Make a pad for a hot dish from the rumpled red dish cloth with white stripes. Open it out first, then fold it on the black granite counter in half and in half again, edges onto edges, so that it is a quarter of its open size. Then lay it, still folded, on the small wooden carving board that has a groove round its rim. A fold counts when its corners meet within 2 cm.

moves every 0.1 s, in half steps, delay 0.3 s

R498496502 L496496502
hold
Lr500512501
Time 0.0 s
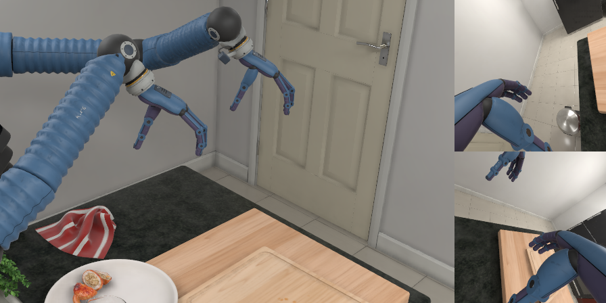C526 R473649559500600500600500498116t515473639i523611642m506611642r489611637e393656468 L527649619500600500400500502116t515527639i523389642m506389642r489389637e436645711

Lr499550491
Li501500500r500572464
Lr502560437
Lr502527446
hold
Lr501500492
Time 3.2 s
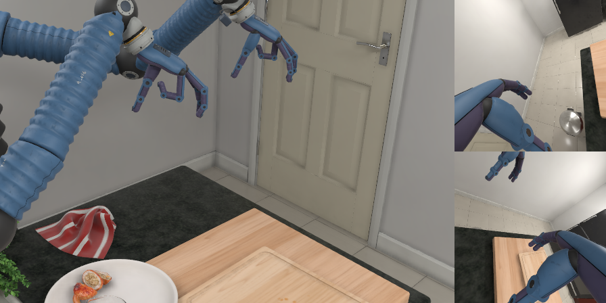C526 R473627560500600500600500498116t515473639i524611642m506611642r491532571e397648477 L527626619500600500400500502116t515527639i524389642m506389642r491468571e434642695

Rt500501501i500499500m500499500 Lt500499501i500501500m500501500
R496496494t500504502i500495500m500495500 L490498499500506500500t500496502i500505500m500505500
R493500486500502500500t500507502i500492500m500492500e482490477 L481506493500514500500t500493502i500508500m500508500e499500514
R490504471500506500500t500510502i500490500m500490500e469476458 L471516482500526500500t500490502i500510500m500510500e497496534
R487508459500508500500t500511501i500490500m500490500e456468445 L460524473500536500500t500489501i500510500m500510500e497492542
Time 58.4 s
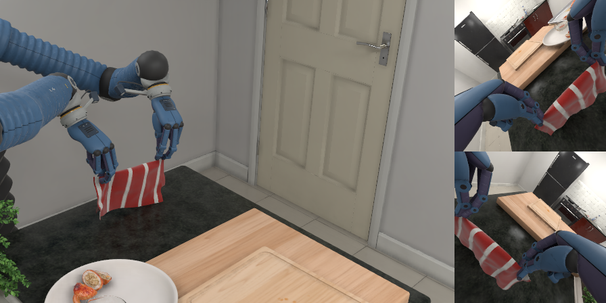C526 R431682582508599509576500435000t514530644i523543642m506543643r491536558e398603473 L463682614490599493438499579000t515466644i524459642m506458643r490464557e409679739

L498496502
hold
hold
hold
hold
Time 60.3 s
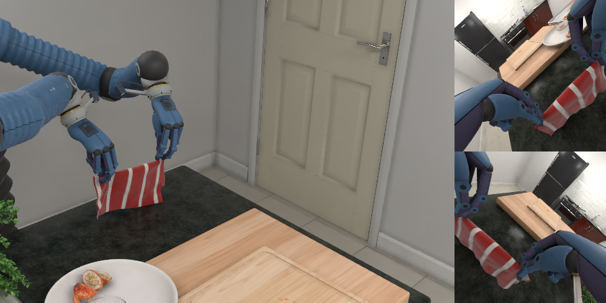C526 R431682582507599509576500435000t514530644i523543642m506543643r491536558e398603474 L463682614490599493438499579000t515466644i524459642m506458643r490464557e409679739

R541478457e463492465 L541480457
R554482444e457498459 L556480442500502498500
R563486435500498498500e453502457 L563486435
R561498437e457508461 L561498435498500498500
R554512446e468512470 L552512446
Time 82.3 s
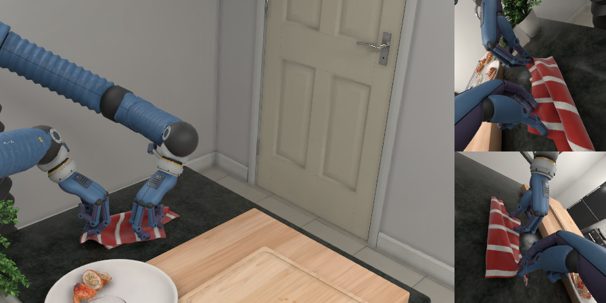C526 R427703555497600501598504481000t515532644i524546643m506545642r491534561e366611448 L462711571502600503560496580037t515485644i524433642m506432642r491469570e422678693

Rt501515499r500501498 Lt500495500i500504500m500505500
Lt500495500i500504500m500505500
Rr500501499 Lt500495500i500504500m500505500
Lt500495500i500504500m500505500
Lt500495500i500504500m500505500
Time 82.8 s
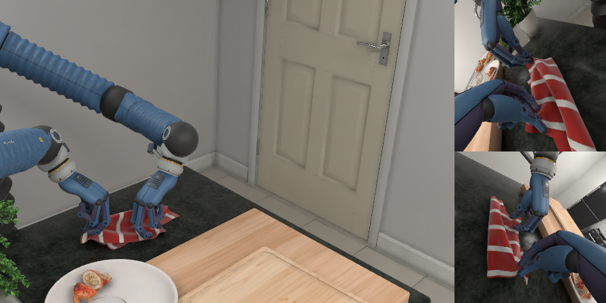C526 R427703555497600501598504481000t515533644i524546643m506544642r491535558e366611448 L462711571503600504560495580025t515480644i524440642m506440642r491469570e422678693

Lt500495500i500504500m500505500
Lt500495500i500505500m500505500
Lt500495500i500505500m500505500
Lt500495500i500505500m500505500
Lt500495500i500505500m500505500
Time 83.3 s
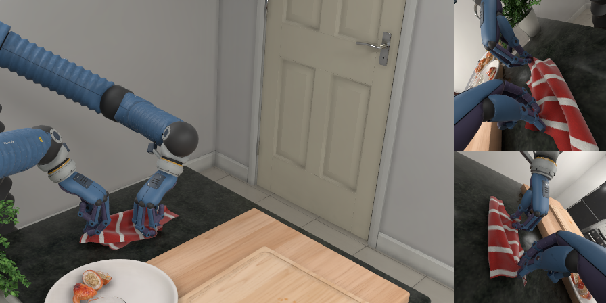C526 R427703555497600501598504481000t515533644i524546643m506544642r491536558e366611448 L462711571503600504560495580014t515476644i524446642m506448642r491469570e422677693

Lt500495500i500505500m500505500
Lt501495500i500505500m500505500
Lt501495500i500505500m500504500
Lt501495500i500505500
Lt501499500
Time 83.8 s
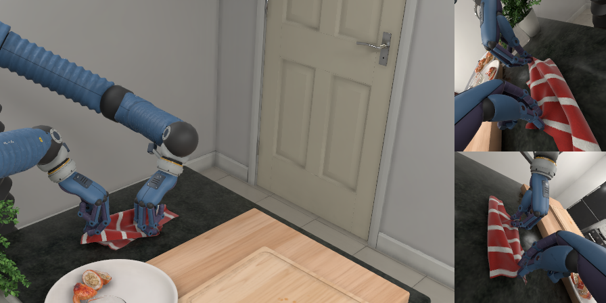C526 R427703555497600501598504481000t515533644i524546643m506544642r491536558e366611448 L462711571503600504560495580002t514473644i524454642m506456642r491469570e422677693

Lt501494500i499502499m500503498
Lt501488500i498504498m500506497r500499497
Lt501484499i497506496m499508495r500500496
Lm499507496r500500496
Lr500499496
Lr500499496
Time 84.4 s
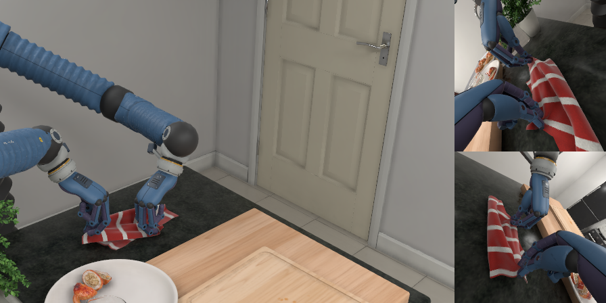C526 R427703555497600501598503481000t515533644i524546643m506544642r491536558e366611448 L462711571503600504560495580000t514472644i524458643m507458643r491468569e422677693

hold
Lr500499497
Lr500499497
Lr500499497
Lr500499497
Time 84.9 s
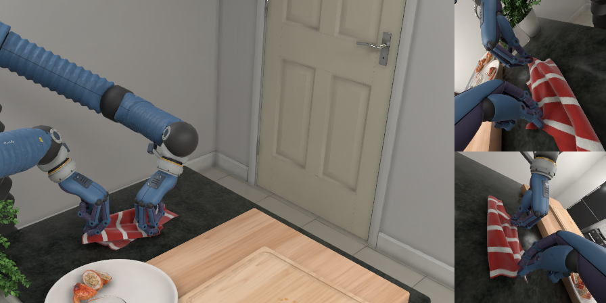C526 R427703555497600501598503481000t515533644i524546643m506544642r491536558e366611448 L462711571503600504560495580000t514471644i524457642m506458643r491467562e422678693

Lr500498498
hold
hold
hold
hold
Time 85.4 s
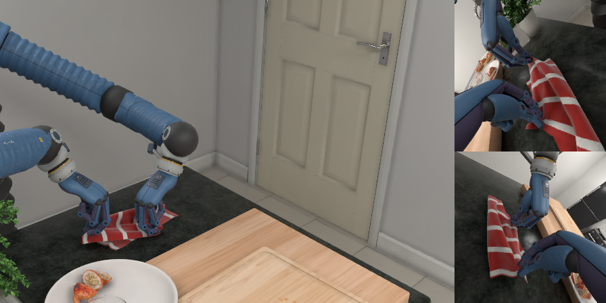C526 R427703555497600501598504481000t515533644i524546643m506544642r491536558e366611448 L462711571503600504560495580000t514471644i524457642m506458643r491464558e422678693

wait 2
L498500502
R498494502500502500500 L498496502500496500500
R498492502500504500500 L496486504500488500500
R498492502500506500500 L494476506498482500500
R498488504500508498500 L495464508498474500500
R498486504500508498500 L493458509498470500500
R498488504498508500500 L495458508500470500500
R498490504498508500500 L494464506500474500500
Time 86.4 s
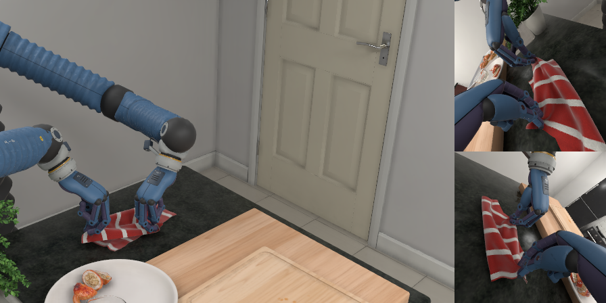C526 R427701555497600501597503477000t515533644i524546643m506544642r491536558e366610449 L461708572502600504549496587000t514471644i524457642m506458643r491464558e421678696

R500492504500506500500 L496472504500480500500
R498492502500504500500 L496480504500488500500
R498494502 L496488502498494500500
hold
hold
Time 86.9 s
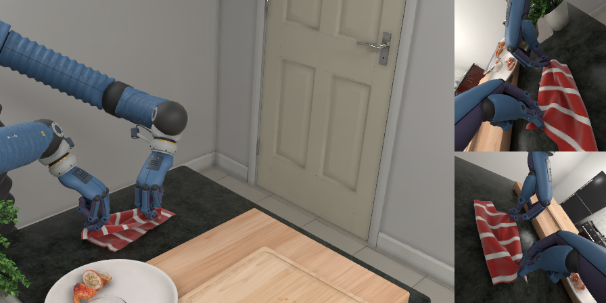C526 R427700556497600501596503471000t515533644i524546643m506544642r491536558e368610450 L460700573501600504531496595000t514471644i524457642m506457643r491464558e421677700

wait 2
L498496502
hold
R498492504 L498492504
R497484510 L497484512500498500500
R498470520500496500500 L494468525500496500500e505484518
R499450534500492500500 L493450541500492500500
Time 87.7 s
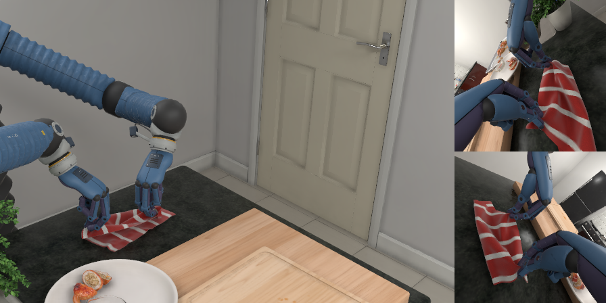C526 R427700556497600501596503471000t515533644i524546643m506544642r491536558e368610450 L460700573501600503529497596000t514471644i524457642m506457643r491464558e421677700

R497434546500490502500e526466520 L490434555500490500500
R496424556500490502500e534456527 L487424567500488500500
R497416562500488500500e534454527 L486418575502488500500
R495416565500486500500e534454531 L486418581500486500500
R495422567500484500500e537454535 L484424583500484502500
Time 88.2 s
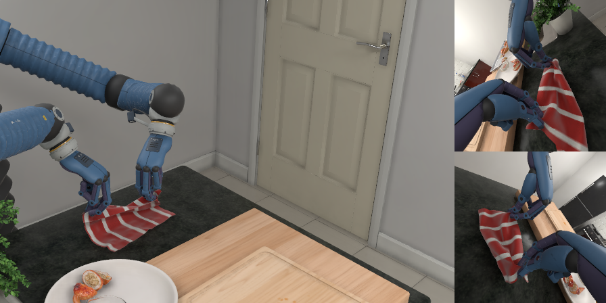C526 R427690562496600501597504475000t515533644i524546643m506544642r491536558e372605453 L459690581501600503524496597000t514471644i524457642m506457643r491464558e422673708

R495428573500484500500e543456543 L483428588500484502500
R496438575500484502500e546458545 L483436588500486502500
R495450571500486502500e544464545 L484450583502486500500
R494460559500488500500 L485460571502488500500
R495474542500492500500 L488474549500492502500
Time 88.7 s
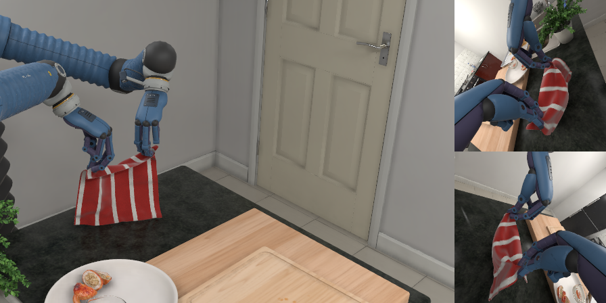C526 R427669581496600500599504490000t515533644i524546643m506544642r491536558e385589465 L455669604501600503510497599000t514471644i524457642m506457643r491464558e420664731

R496484526500494500500 L492484531500496502500
hold
L498496504
hold
hold
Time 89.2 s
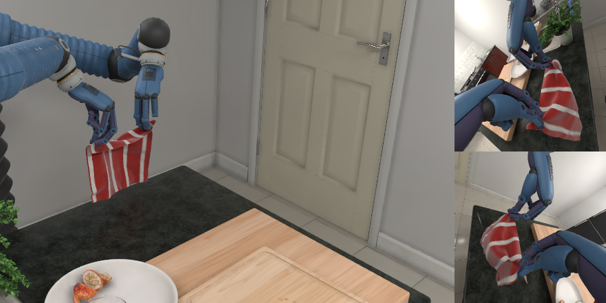C526 R426661593496600499600504498000t515533644i524546643m506544642r491536558e391585472 L453661618500600504502496600000t514471644i524457642m506457643r491464558e416662740

hold
R498496504
hold
hold
hold
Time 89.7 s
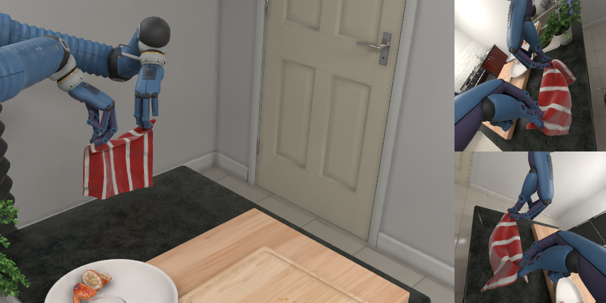C526 R426662592496600500600504498000t515533644i524546643m506544642r491536558e391585472 L453661618500600504502496600000t514471644i524457642m506457643r491464558e416662740

hold
hold
hold
hold
hold
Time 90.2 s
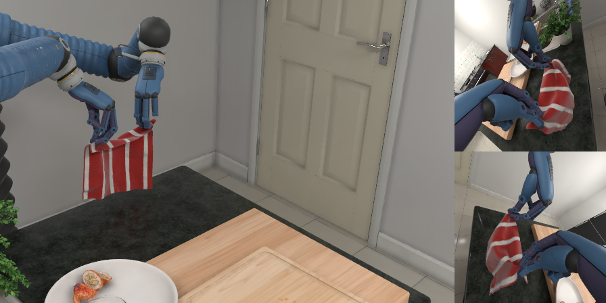C526 R426661593496600500600504498000t515533644i524546643m506544642r491536558e392585472 L453661618500600504502496600000t514471644i524457642m506457643r491464558e416662740

hold
hold
hold
hold
hold
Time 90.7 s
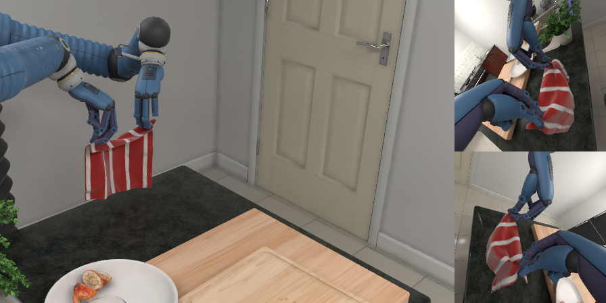C526 R426661593496600500600504498000t515533644i524546643m506544642r491536558e391585472 L453661618500600504502496600000t514471644i524457642m506457643r491464558e416662740

hold
hold
hold
hold
hold
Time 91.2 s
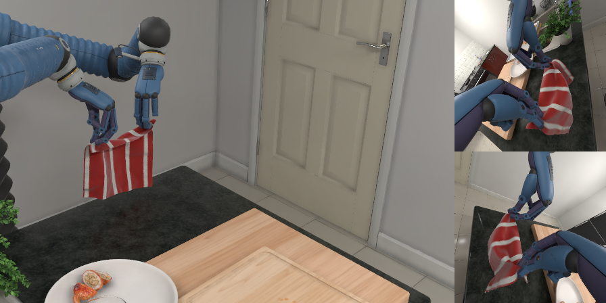C526 R426661593496600500600504498000t515533644i524546643m506544642r491536558e392585472 L453661618500600504502496600000t514471644i524457642m506457643r491464558e416662740

hold
hold
hold
hold
hold
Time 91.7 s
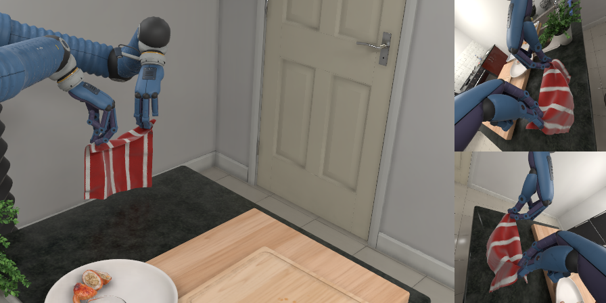C526 R426661593496600500600504498000t515533644i524546643m506544642r491536558e392585472 L453661618500600504502496600000t514471644i524457642m506457643r491464558e416662740

hold
hold
hold
hold
hold
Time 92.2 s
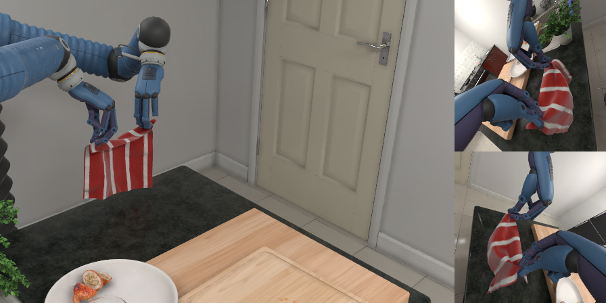C526 R426661593496600500600504498000t515533644i524546643m506544642r491536558e392585472 L453661618500600504502496600000t514471644i524457642m506457643r491464558e416662740

R504504494 L506504496
R513512485 L513512487
R526524472 L526524472500498500500
R537534459502500498500 L539534461498498498500
R548546446e469540464 L550546448
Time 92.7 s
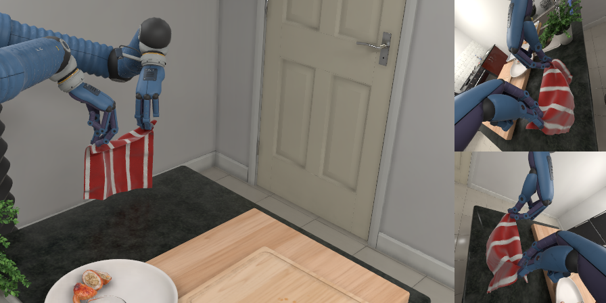C526 R427662592496600500600504498000t515533644i524546643m506544642r491536558e391585471 L454662617500600504502496600000t514471644i524457642m506457643r491464558e417662740

R554554440e467538462 L556554442
R556560442e474542470 L556560440
R554566444e478544474 L554566446
R550570450e485544481 L550572450
R547576454e489544483 L547576454
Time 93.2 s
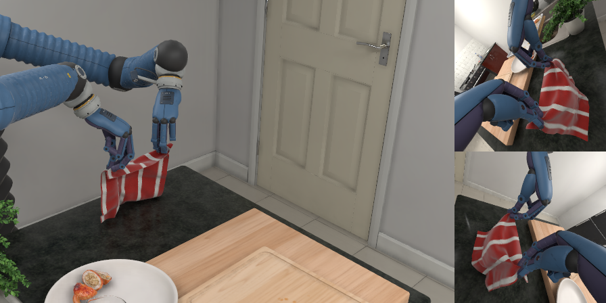C526 R439675579496600501600504498000t515533644i524546643m506544642r491536558e384594463 L466675604500600504501496600000t514471644i524457642m506457643r491464558e420666729

R543578457e495540492 L541578457
R539574459 L539574459
R533572463 L535572463
R530566468 L530566470
R524552476 L522554476
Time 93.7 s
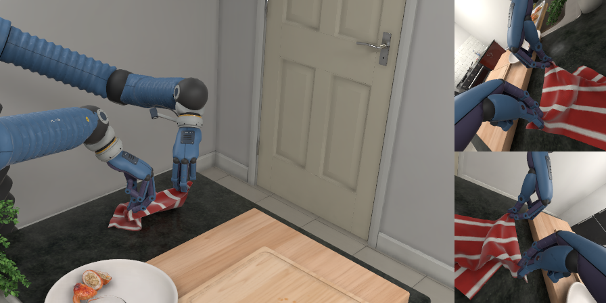C526 R453695565496600501600504498000t515533644i524546643m506544642r491536558e380604458 L480695591500600504502496600000t514471644i524457642m506457643r491464558e421672714

R519540483e506516504 L517540483
R511524489e506512506 L511524487
R506512496e502508500 L506512496
R500504498 L500504500
hold
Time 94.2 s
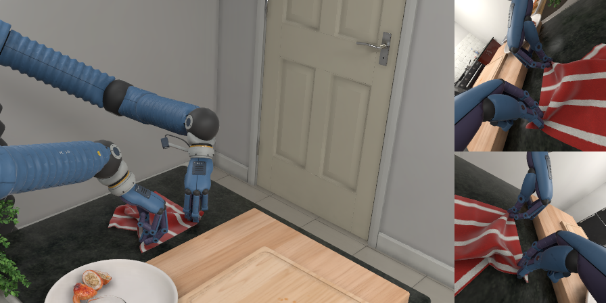C526 R460711557496600501600504498000t515533644i524546643m506544642r491536558e380612457 L487710583500600503502497600000t514471644i524457642m506457643r491464558e421677704

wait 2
Rt501512499i498496497m500496497r500499501 Lt501488500i498504498m500505497r500500501
Rt500500501i500506499m500507499r500497505 Lt501499501i500492500m500493499r500502505
Rt500487501i500515500m500517500r500499508 L498500502t501510500i501483500m500483499r500504508
Rt500482501i500516500m500521501r500497510 Lt500515500i500481500m500478500r500502507
Rt500480499i500516500m500517501r500498508 Lt500517499i500483500m500482500r500501507
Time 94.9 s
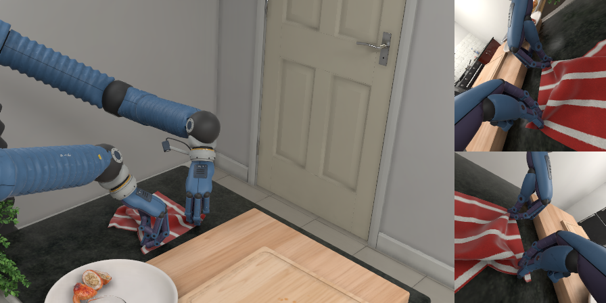C526 R460712557497600501600503498000t515533644i524546642m506544642r491536558e380613457 L487711583500600503501497600000t514471644i524457642m506457643r491464558e421677703

Rt500486499i500509500m500508500 Lt500512499r500501505
Rt500491499 Lt501509499i500495500
Li500497500
Rt500498500
R496498500t501507501i500498500m500498500r500500499 L498500504t500497500i500501500m500501500
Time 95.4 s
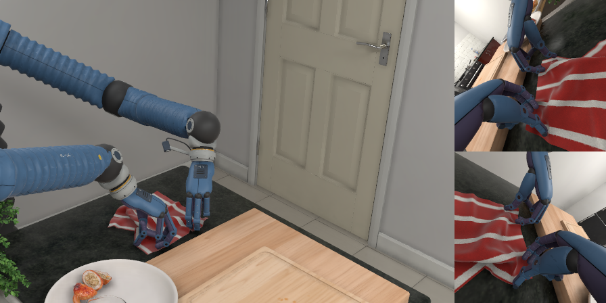C526 R460712557497600501600503498039t515513644i524567642m506567642r491532570e380613457 L487712583501600503501497600036t515485644i524434642m506433642r491468569e421677702

Rt501514502i499495499m500495499r500500496 L500500504t500490501i500504499m500503499r500499498
R496498500t501516501i499494498m500494498 L500500504t500485501i499506499m500505498r500500496
R496498500r500500496 L500500504t500486501i499505499m500505499r500500496
R496500498t500506500i500498500m500497500r500501496 L500500504t500503500i500496502m500497502r500501502
Rt499491499i501506502m500506502r500500504 L500500504t500508499m500495502r500500504
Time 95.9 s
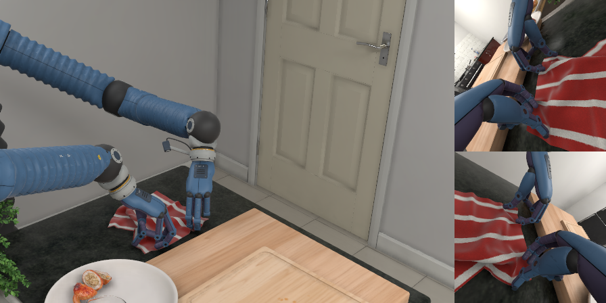C526 R460712557496600501600504498032t515517645i523564641m506564641r491532568e379613457 L488712583501600504501496600035t515485644i524435641m506434641r491468569e421677703

R496500498t499488499i501507502 L500502504t500510499i501495501
Rt499488498 L500500506t500507499
R496498500t500493499 L500500506
R496498500 L500500506i500498500
R494498500 L500500506
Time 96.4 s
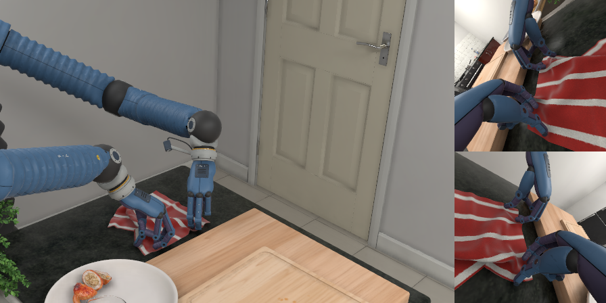C526 R459712556496600501600504498034t515517644i523566642m506566642r491532569e379613456 L488711583501600503502497600036t515484644i523434642m506433642r491469570e421677703

R494496500 L500498506
R496494500t500498499 L500496506t499503500i500498501
R494484500t500499499 L501486508
R492470501500496500500t500501500 L499472508500498500500t499501500
R490458503500488500500t500502500 L497458510500496500500t500498500
